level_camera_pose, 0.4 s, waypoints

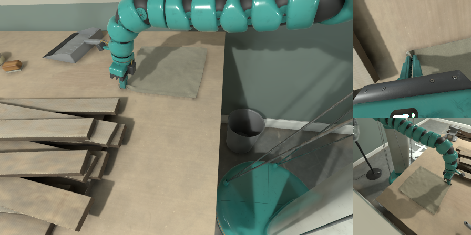R -254 480 558, -27 96 6, 23 0 97, 5. Camera 1318, -7 79 61, 100 9 0
R436620389473596506523500597005

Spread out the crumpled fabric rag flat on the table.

R437620391473596506523500597004
